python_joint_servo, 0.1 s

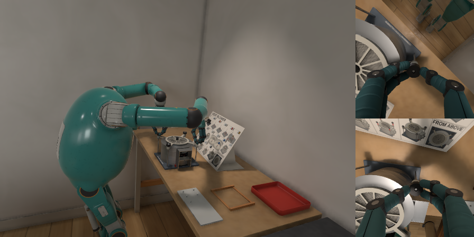R joints 94 49 -67 88 92 -94 139, 516 -130 161, 0 0 -100, 17 -99 0, 17, tips 0 -17 145, 12 17 146, -12 17 146. L joints 100 49 -72 124 -84 88 -133, 334 56 160, 1 0 -100, -64 77 -1, 17, tips 0 17 144, 12 -17 146, -12 -17 146. Torso joints 469. Base. Camera -112 -1209 615, 40 88 -25, 92 -39 8
right.servo_j([1.636, 0.863, -1.173, 1.543, 1.600, -1.636, 2.431])
right.gripper.move(0.017)
right.move_thumb(0.000, -0.017, 0.145)
right.move_index(0.012, 0.017, 0.146)
right.move_middle(-0.012, 0.017, 0.146)
left.servo_j([1.745, 0.848, -1.261, 2.172, -1.464, 1.532, -2.327])
left.gripper.move(0.017)
left.move_thumb(0.000, 0.017, 0.144)
left.move_index(0.012, -0.017, 0.146)
left.move_middle(-0.012, -0.017, 0.146)
torso.move(0.469)
base.move(0.000, 0.000, 0.000)

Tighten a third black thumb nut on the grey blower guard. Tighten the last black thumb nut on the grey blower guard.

right.servo_j([1.644, 0.866, -1.192, 1.541, 1.607, -1.624, 2.789])
right.gripper.move(0.002)
right.move_thumb(0.000, -0.004, 0.139)
right.move_index(0.012, 0.007, 0.142)
right.move_middle(-0.012, 0.006, 0.142)
left.servo_j([1.740, 0.851, -1.259, 2.168, -1.460, 1.530, -2.701])
left.gripper.move(0.002)
left.move_thumb(0.000, 0.004, 0.139)
left.move_index(0.012, -0.007, 0.142)
left.move_middle(-0.012, -0.006, 0.143)
